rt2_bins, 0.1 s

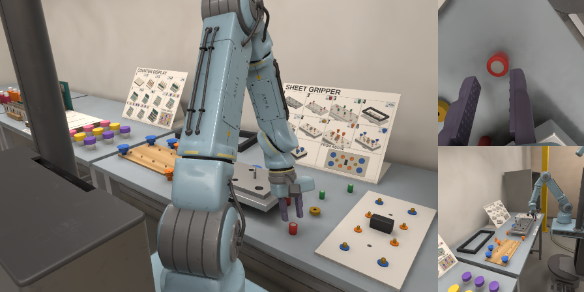R 384 24 900, -14 -25 -96, -87 50 -1, 31. Base. Camera -245 -325 1370, 69 62 -37, 66 -75 -4

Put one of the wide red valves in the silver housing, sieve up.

0 128 126 124 128 128 128 147 128 128 128
